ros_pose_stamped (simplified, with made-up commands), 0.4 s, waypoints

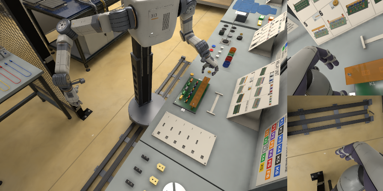R 62 -582 102, -66 24 -71, 67 -24 -71, 96, tips 15 -12 123, 21 106 124, 4 106 125, -13 107 122, -28 104 102. L 340 315 112, -3 -1 -100, -67 -74 2, 56, tips 15 -11 124, 24 -82 125, 6 -82 125, -10 -40 66, -22 -39 59. Base. Camera 866 -510 910, -56 29 -78, 49 87 -2
right_pose: {position: {x: 0.0623, y: -0.5821, z: 0.1016}, orientation: {x: -0.756, y: -0.531, z: 0.219, w: 0.314}}
right_gripper: {position: 0.0960}
right_thumb: {thumb_x: 0.0150, thumb_y: -0.0120, thumb_z: 0.1231}
right_index: {index_x: 0.0211, index_y: 0.1057, index_z: 0.1242}
right_middle: {middle_x: 0.0040, middle_y: 0.1062, middle_z: 0.1253}
right_ring: {ring_x: -0.0125, ring_y: 0.1067, ring_z: 0.1216}
right_little: {little_x: -0.0281, little_y: 0.1044, little_z: 0.1022}
left_pose: {position: {x: 0.3397, y: 0.3148, z: 0.1122}, orientation: {x: 0.932, y: -0.361, z: -0.011, w: 0.009}}
left_gripper: {position: 0.0562}
left_thumb: {thumb_x: 0.0148, thumb_y: -0.0110, thumb_z: 0.1243}
left_index: {index_x: 0.0240, index_y: -0.0820, index_z: 0.1255}
left_middle: {middle_x: 0.0063, middle_y: -0.0824, middle_z: 0.1253}
left_ring: {ring_x: -0.0103, ring_y: -0.0401, ring_z: 0.0656}
left_little: {little_x: -0.0218, little_y: -0.0394, little_z: 0.0592}
base: {forward: 0.0000, left: 0.0000, turn_left: 0.000}

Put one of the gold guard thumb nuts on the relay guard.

right_pose: {position: {x: 0.0619, y: -0.5824, z: 0.1014}, orientation: {x: -0.757, y: -0.531, z: 0.218, w: 0.313}}
right_thumb: {thumb_x: 0.0149, thumb_y: -0.0119, thumb_z: 0.1231}
left_pose: {position: {x: 0.3396, y: 0.3146, z: 0.1122}, orientation: {x: 0.932, y: -0.361, z: -0.012, w: 0.008}}
left_thumb: {thumb_x: 0.0148, thumb_y: -0.0111, thumb_z: 0.1243}
left_index: {index_x: 0.0240, index_y: -0.0821, index_z: 0.1254}
left_middle: {middle_x: 0.0063, middle_y: -0.0825, middle_z: 0.1252}
left_ring: {ring_x: -0.0104, ring_y: -0.0400, ring_z: 0.0656}
left_little: {little_x: -0.0209, little_y: -0.0395, little_z: 0.0588}
base: {forward: -0.0010, left: 0.0017, turn_left: 0.135}
